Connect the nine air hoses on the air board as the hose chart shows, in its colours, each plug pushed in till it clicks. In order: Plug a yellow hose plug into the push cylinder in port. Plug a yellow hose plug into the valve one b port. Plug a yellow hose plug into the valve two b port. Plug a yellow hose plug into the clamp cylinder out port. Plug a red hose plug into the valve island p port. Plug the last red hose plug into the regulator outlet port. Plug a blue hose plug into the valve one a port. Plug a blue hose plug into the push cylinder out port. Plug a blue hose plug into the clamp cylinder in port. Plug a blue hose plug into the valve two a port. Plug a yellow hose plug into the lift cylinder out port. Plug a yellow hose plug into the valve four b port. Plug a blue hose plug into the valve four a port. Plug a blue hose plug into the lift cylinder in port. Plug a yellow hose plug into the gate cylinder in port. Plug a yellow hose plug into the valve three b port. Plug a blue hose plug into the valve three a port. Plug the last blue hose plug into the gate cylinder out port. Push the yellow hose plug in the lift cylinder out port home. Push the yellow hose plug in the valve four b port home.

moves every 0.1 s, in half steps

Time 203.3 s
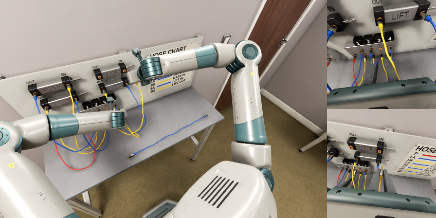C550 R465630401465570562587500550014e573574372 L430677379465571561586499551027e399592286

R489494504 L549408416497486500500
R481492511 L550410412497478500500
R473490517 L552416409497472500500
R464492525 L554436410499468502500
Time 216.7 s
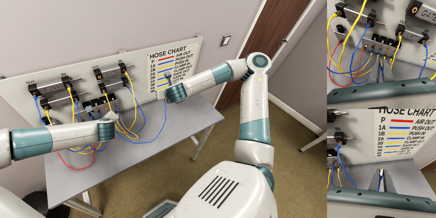C550 R502654403483571569597499525014e594588379 L427666364470567568568464564014e390585267

R391444457500458503500 L492578591508542493500e458588508
R384442456502464501500 L492582596507534495500
R386446457502472501500e426466490 L491584598504522495500
R393448461500480500500 L492580591502514497500
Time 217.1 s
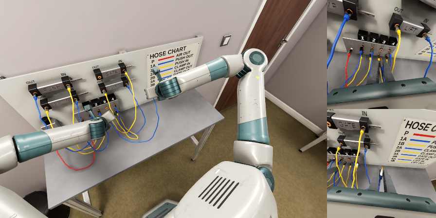C550 R484646396468570564589500545014e585583377 L425679380487565575578460548014e385599270

R417460469500488500500 L494562569
R443470478499492502500 L495544547
R470484486 L498524524
hold
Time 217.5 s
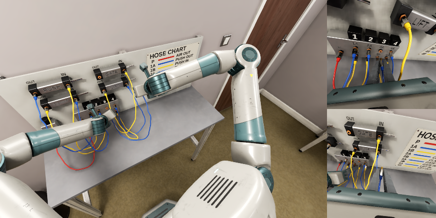C550 R472640392465571561587500550014e576579375 L424688389490565576579459545014e386606276

hold
hold
hold
hold
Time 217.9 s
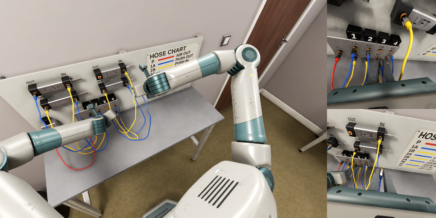C550 R472640392464571561586500550014e576580375 L424688390490565576579459545014e386607277

hold
R504498498 L503498500
R506498499
hold
hold
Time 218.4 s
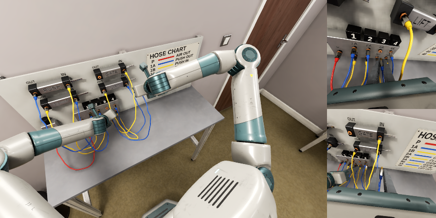C550 R472640392464571561587500550014e577580375 L424688390490565576579459545014e387607277

hold
hold
hold
L494494511
L488492521498500499500
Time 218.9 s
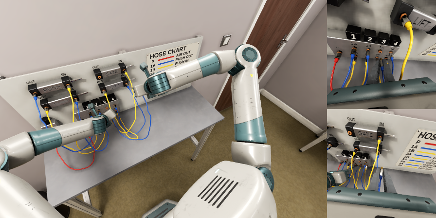C550 R472640392464571561587500550014e577580375 L423688391490565576579459545014e387607277

L483494528
L483496528
L488498521
L492498517
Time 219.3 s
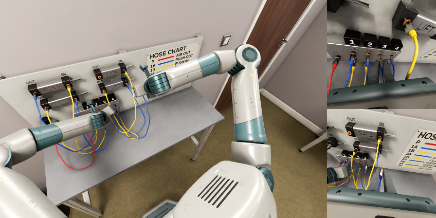C550 R472640392464571561587500550014e577580375 L421688395490565575579459546014e388606279

L493498512e508498512
L493498509
L492498507
hold
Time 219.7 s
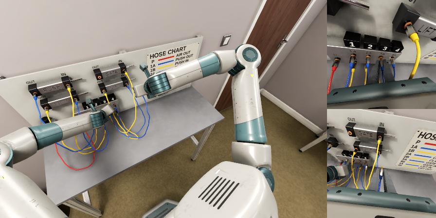C550 R472640392464571561586500550014e577580375 L420687397491565575579459546014e389605280

hold
hold
hold
L495500509
L489500517
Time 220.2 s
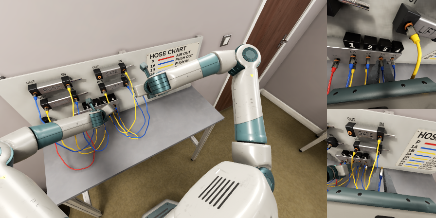C550 R472640392464571561586500550014e577580376 L419687398491565575579459546014e389605280

L487500523
L486498524e504512511
hold
L489498517
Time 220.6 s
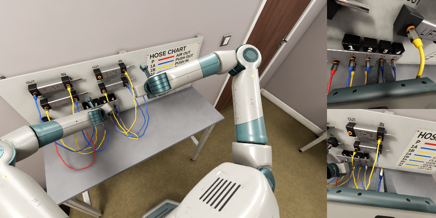C550 R472640392464571561586500550014e576580376 L418687399491566574579459546014e390606281

hold
hold
hold
L491498511
L495500506503498502514
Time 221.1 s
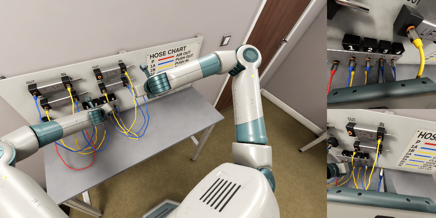C550 R472640392464571561586500550014e576580376 L418687399491566574579459546016e390606281

L495500506503498502513
hold
hold
L503492492
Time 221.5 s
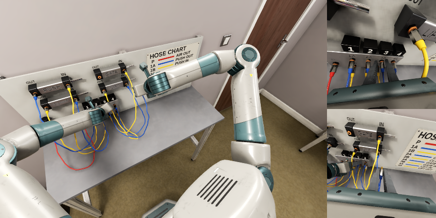C550 R472640393464571561587500550014e577580376 L418688400490565575579459546027e389607281

R502496494 L505480478
R499494494 L506466461502500501500
R489486491 L510444433
R480474487 L511426409
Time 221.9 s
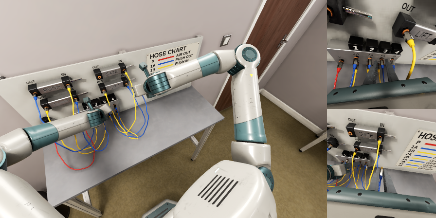C550 R471639392464571561586501550014e576579375 L419682394490565575579459546027e387604277

R465458480 L514412396e478436416
R454446474 L515410389499502502500e483428409
R436436472 L515410389498504503500
R420434472502500501500 L513410390495506506500
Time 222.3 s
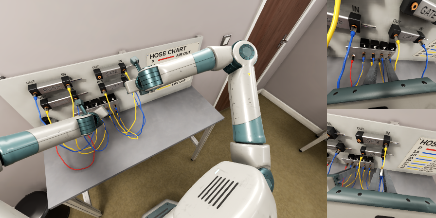C550 R463631388464571561587500550014e569575372 L421667376490565576580460545027e384594262

R401446480 L514414396493510512500e496438409
R388464487 L513418403489514520500e499444418
R376478498 L514422409486518527500e510440426
R371490507 L514426412484522533500e521432432
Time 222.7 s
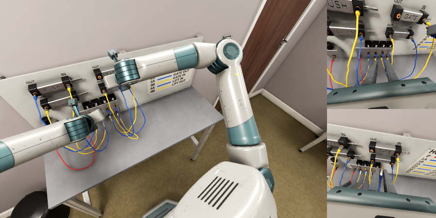C550 R444625386465571561587500550014e553572367 L423654361488567573587472540027e383584247

R383504522 L509432412484522533500
R401514528 L500440413485520532500e509460425
R432522530 L492454427488516524500e497488433
R460522527 L488470447492512517500e487508449
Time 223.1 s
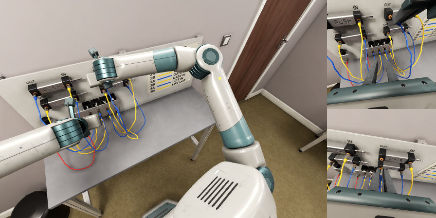C550 R428627390465571561587500550014e537576364 L422645347485570570594489531027e385576235

R482516519 L490482471
hold
hold
L502498497
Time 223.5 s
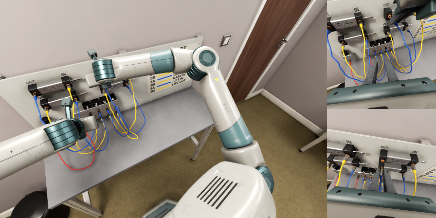C550 R427629392464570561586500550014e535578364 L421644345485571569595492529027e384577231

hold
hold
R497496510
R491494521498500499500
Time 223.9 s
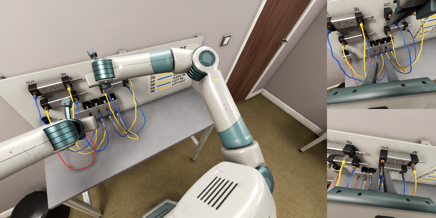C550 R426629393464570561587500550014e535579364 L421644345485571569595492529027e384577231

R487492526
R487494526
R489494520
R493496518
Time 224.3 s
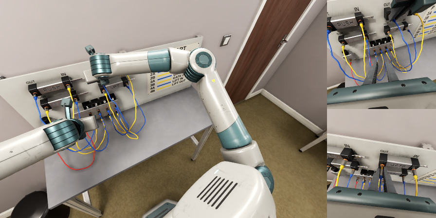C550 R424628397465571561587500550014e533580364 L421644345485571569595492529027e384577231

R494496513
R497498510
hold
R499496504
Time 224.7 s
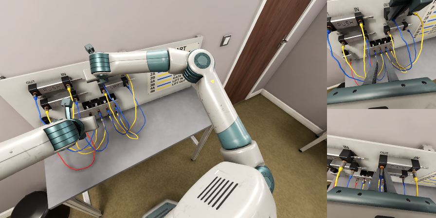C550 R423628398465571561587500550014e532581364 L421644345485571569595492529027e384577231

hold
hold
R498496509
R493496515
R490496523
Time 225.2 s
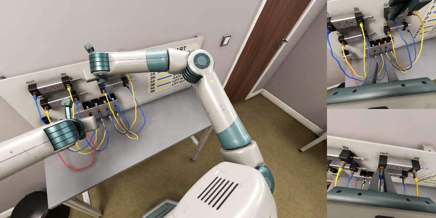C550 R422628399465572560587500550014e531582364 L421644345485571569595492529027e384577231

R490496523
R491496521
hold
R493496515
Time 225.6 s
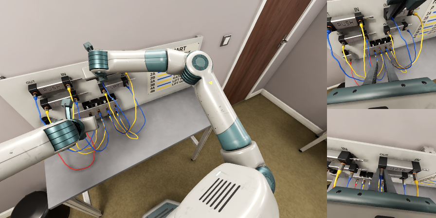C550 R421628400466572560587500550014e529583364 L421644345485571569595492529027e384577231

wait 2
R497496510
R498496506505500504514
R499496504503500502513
hold
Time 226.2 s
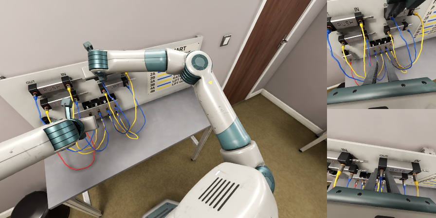C550 R421628402465572561587500550027e529583364 L421644345485571569595492529027e384577231

R505498497
R511492493
R517478482503500502500 L506494499501500498500
R527466473 L502492507503498493500
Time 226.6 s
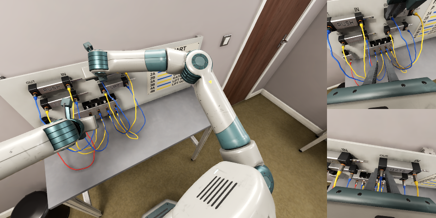C550 R421628401465571561587500550027e530582364 L421644345485571569595492529027e384577231

R553464468 L498484519505496484500
R585468471e577464513 L496474527509494476500
R613484480e602468523 L495472529511492470500
R630498488 L498476524512490466500
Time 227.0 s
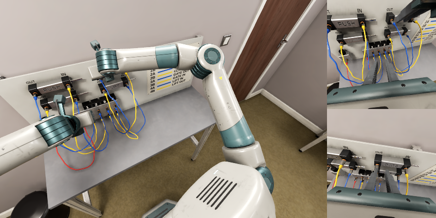C550 R432623396464570562587500550027e541576365 L420641349491570571593480532027e382580230

R636510493 L498478522513488464500
R636516496 L497478523513488464500
R636526499 L493472528516486464500
R637534502 L491466534517486462500
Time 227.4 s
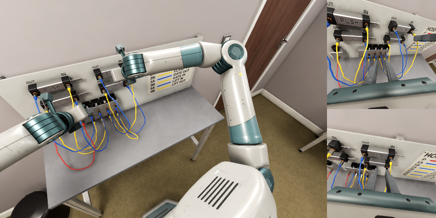C550 R454625396464570562586500550027e562574371 L419637353499565576584459536027e379585227

R636540506 L490464541518486461500e486528499
R633546509498500499500e622528520 L491468544518488461500
R629552511e622534518 L497484549519490464500
R628556513e621542515 L503502554519492467500
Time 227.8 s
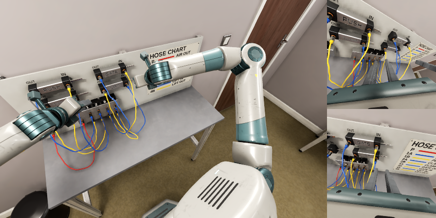C550 R475632398464570562586500550027e582578374 L417633360507556582570439536027e377590227

R629560511e621550512 L506524566517492472500
R629562511e623556506 L509538582512494479500
R631560512e624560499 L514546595510496485500
R628556515e624562492 L519550602506498489500
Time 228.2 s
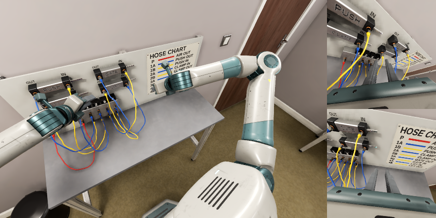C550 R496642400464570562586500550027e603587376 L418638372511549587560427534027e375596237

R624552515 L520548600506498492500
R615550513 L516546592505498494500
R589542510 L511536570
R562530506 L507524546
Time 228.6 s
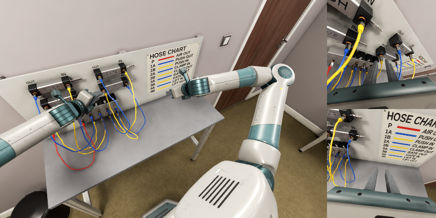C550 R515651403464570561586500550027e623598373 L420646388512546588556424532027e377603252

R533516503 L503512522
hold
hold
hold
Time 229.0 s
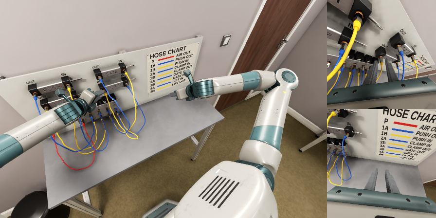C550 R519653404464570561586500550027e627601372 L421648391512546588556424532027e377604255

L504510514
L508520529501500498500
L509526540
L509524540
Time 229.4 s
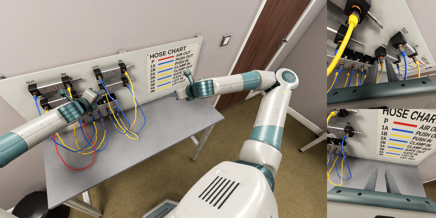C550 R519653404464570561586500550027e627601372 L421650395512546588556423532027e378606259

L506516528
R501496496 L505508517
hold
hold
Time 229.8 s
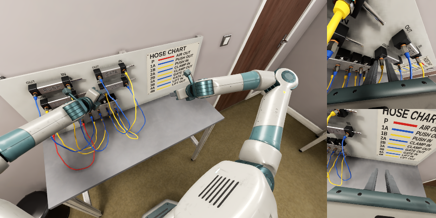C550 R519653404464570561586500550027e627601372 L422653399512546588556423532027e379608263

hold
L500498497500500500473
hold
L500498497
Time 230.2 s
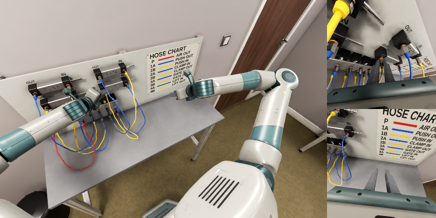C550 R519653404464570561586500550027e627601372 L422653399512546588556423532014e379608263

hold
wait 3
L494498508
L489498517e510492516
L488498518502498501500e511494519
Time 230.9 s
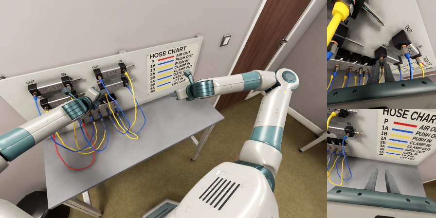C550 R519652403464570562586500550027e627601372 L422653400514546588556423532014e379608264

hold
hold
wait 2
L489500514
L489500517
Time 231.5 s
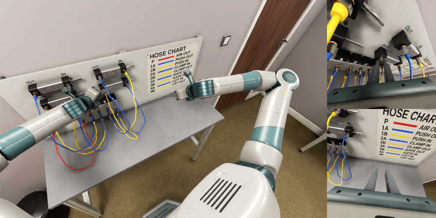C550 R519652403464570561586500550027e627601372 L422653400513546588556423532014e380606264

L488500518
hold
hold
hold
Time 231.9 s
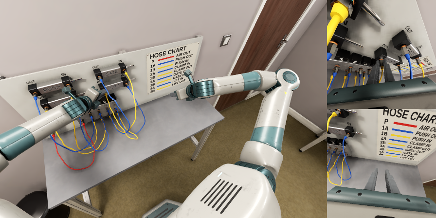C550 R519652403464570562586500550027e627601372 L422653400514546588556423532014e380606265

L490500515
L491500511502496501515
L493500509502496501513
L501502506502498501500
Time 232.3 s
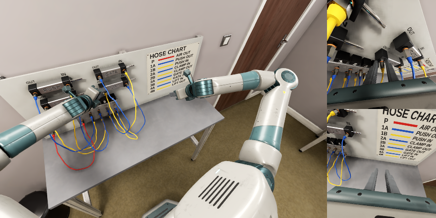C550 R518653404464571561587500550027e627601372 L421653403513546588556423532027e380606266

hold
R500496490 L502492488
R482508483498500506500 L498484473
R460526476493500512500 L495474452
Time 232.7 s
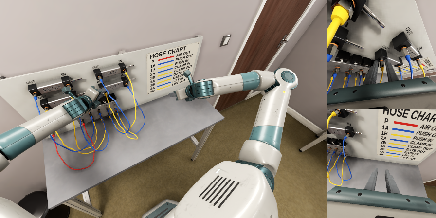C550 R517654403463570561587502550027e626601373 L421652400512546588556423532027e380607264

R433546462488500521500e460512527 L490460423
R415560450483500530500 L487448398498502503500
R404566441480500535500 L485440381498504506500
R401568439479498539500 L486438374497506508500e487446385
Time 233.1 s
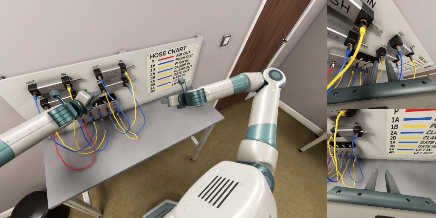C550 R504663395452569555585520549027e619604377 L418644384512546588558425532027e376602250

R404568441476498543500 L487440372494508511500
R410566446476498543500 L486438374492510514500
R417562450476498543500 L472442378488514518500
R423558452476500543500e473592527 L458448382486518524500
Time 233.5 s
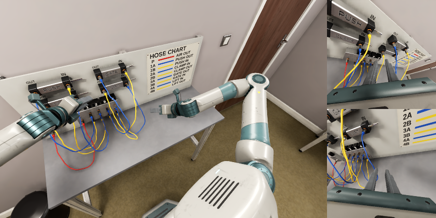C550 R489674387437563546577545545027e611616383 L415634364512551585565431532027e375594230

R428554455476500543500e478596521 L437460386484518533500
R430550462475500544500e483604515 L422470389483516538500
R431548471478498544500e487606510 L410476395482514542500
R434544483478498544500e488610503 L405476398482512542500
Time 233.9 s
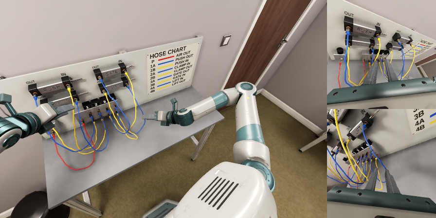C550 R477683381423552537564568537027e607632386 L402629346508560579581449531027e375595213

R438538497480498538500e491610498 L411478409483510540500
R446530510481500533500e499628489 L423482420485508534500
R448524523485500529500e501642480 L429484428488508531500
R443520549488500524500e489636478 L423480423487508533500
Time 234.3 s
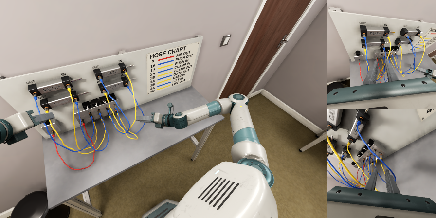C550 R467688382415541532550582529027e606651386 L389626333499567574590469529027e376598202

R430518575493500518500e468618482 L412476415487510538500
R416518589e442596489 L409474409488512541500
R407522587e421572496 L409478409489512540500e497546452
R404528572e409550502 L423482423489510532500e497542465
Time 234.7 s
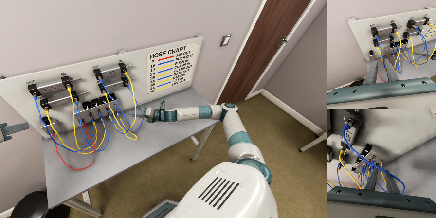C550 R453691396412537531545585527027e599667384 L374623319489570571597491524027e376603193

R404532554e405536504 L444486442491508524500
R420530533e416526502 L468490467496504515500
R441522522e436518500 L487492484
R467512512e462510500 L498496493
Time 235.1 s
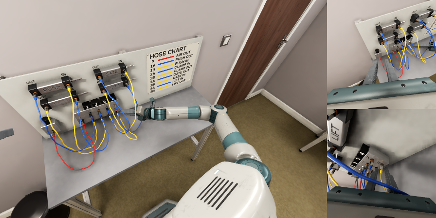C550 R440696401412537531545585527027e586672384 L368622314485571569598499522027e376608189

Re479504501 L502496497499500502500
hold
hold
hold
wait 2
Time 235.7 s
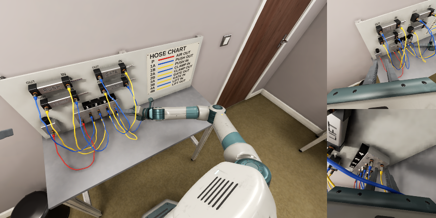C550 R439697402412537531545585527027e583673384 L368622313485571569598500522027e376608189

hold
L506498499
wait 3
R482508506
R464518513
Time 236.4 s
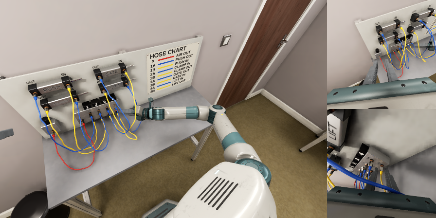C550 R439697402412537531545585527027e583673384 L368622313485571569598500522027e376608189

R455522515
R458520515
R471514510
R484508508 L506496499
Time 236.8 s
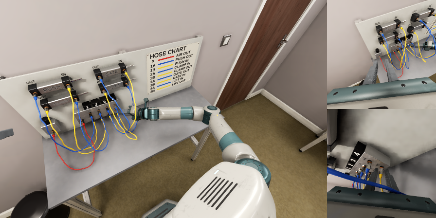C550 R431701405412537531545585527027e576674383 L368622313485571569598500522027e376608189

hold
hold
hold
R501498498499500502473
